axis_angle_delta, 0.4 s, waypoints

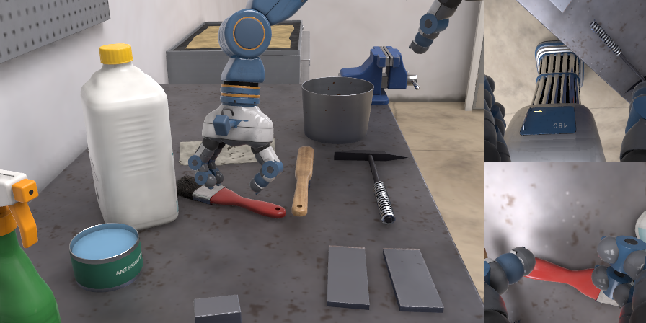R 640 -311 71, 23 14 -96, 53 -85 0, 50, tips 0 -37 110, 15 35 111, -15 35 111. L 442 -70 279, 0 0 -100, 0 -100 0, 115, tips 0 72 116, 15 -71 117, -15 -71 117. Camera 1050 250 408, -55 -73 -40, -79 62 -3

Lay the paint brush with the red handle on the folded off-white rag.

right position: -1.4 -1.0 0.1; rotation: -0.20 0.08 0.98 32.9; gripper: 4.2; thumb: 0.0 0.4 -0.1; index: 0.0 -0.4 -0.2; middle: 0.0 -0.4 -0.2
left position: 0.0 0.0 0.0
